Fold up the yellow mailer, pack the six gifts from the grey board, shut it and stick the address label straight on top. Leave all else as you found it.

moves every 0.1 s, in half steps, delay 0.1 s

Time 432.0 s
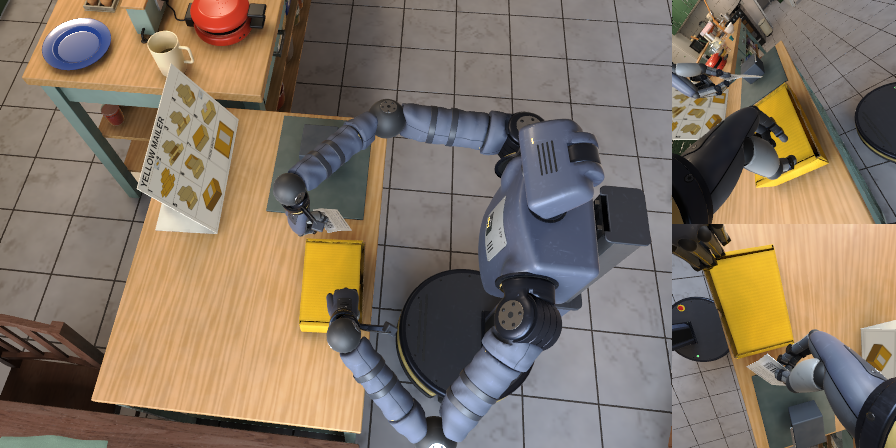C565 R488809395562569537442572463000t516544624i523554625m503552624r490543556l478542551e528763441 L504826340500600500500500400013t515473625i515434625m506457575r490460566l479461559e549812264

R500512460502538498500m503495498
R498512460502538498500
R498512460502538496500t500528485i498485493m501490495
R500512460502536496500t499526486m501487493
R502514460502536498500i497487495e499500480
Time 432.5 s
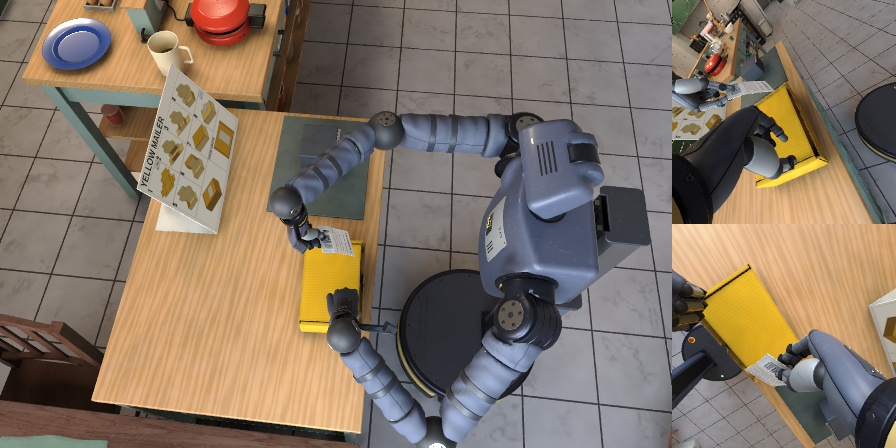C565 R488812383573566514435575486000t516545623i525553625m505555626r490543556l478542551e527766433 L504826340500600500500500400013t515473625i515434625m506457575r490460566l479461559e549812264

R502516460502538498500i496492497m499485492e501492484
R502518460500536498500t499527486m496483490e497498480
R501530472500526498500i496489495m498484491
R499538484500516498500i496487494m500486492
R500528494m498485491
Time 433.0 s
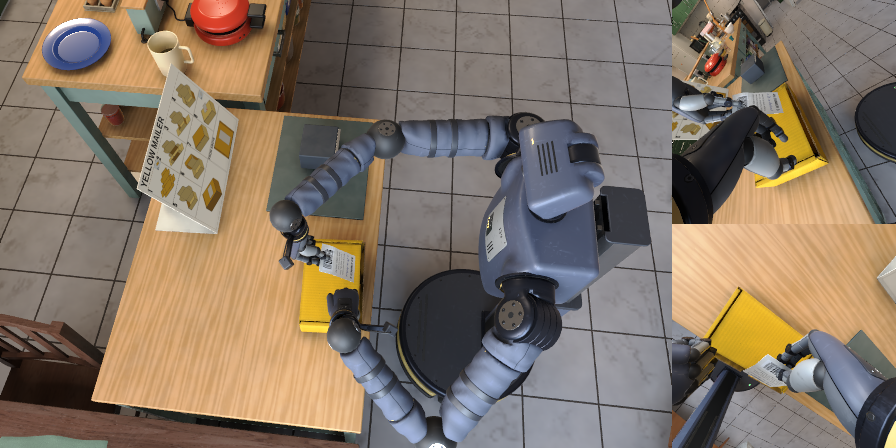C565 R489818372576565493436576506000t515545623i525554626m506554625r490543556l478542551e527768429 L504826340500600500500500400013t515473625i515434625m506457575r490460566l479461559e549812264

Rm500486492
hold
Rm496482489
hold
Rm497483490
